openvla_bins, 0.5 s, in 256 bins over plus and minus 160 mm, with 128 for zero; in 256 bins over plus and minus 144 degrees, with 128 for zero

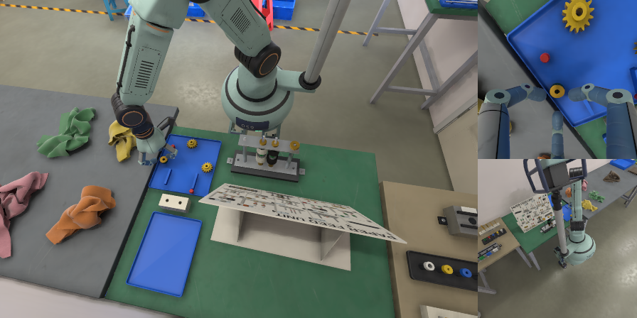R -277 -10 791, 3 48 88, 32 83 -46, 38, tips 0 -27 133, 23 13 132, -23 14 132. Base. Camera 1484, -3 -48 -88

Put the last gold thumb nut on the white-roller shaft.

128 138 148 128 128 128 67 128 128 128 128 128 128 128 128 128 128 128 128
